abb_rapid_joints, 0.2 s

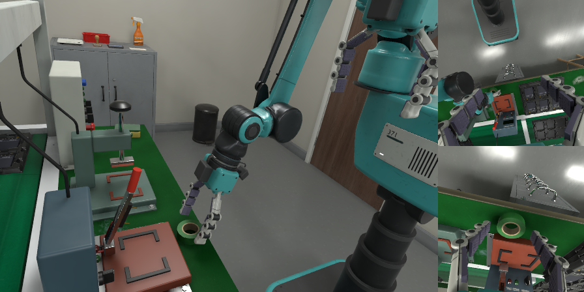R joints -8 76 164 -3 70 9, 649 -103 34, 34 0 -94, 0 100 0, 88. L joints -14 14 131 0 90 14, 453 76 375, 0 0 -100, 0 100 0, 116. Torso joints 305. Camera 857 350 468, -44 -80 -42, -90 43 12
T_ROB_R: MoveAbsJ [-8.1,75.6,163.9,-2.8,70.0,8.6], vmax, fine, tool0;
T_ROB_R: g_MoveTo 88.0;
T_ROB_L: MoveAbsJ [-13.7,13.7,130.8,-0.1,89.9,13.7], vmax, fine, tool0;
T_ROB_L: g_MoveTo 116.0;
Set_torso [305.0];

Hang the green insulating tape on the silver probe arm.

T_ROB_R: MoveAbsJ [-7.9,77.2,163.8,-2.8,69.9,8.5], vmax, fine, tool0;
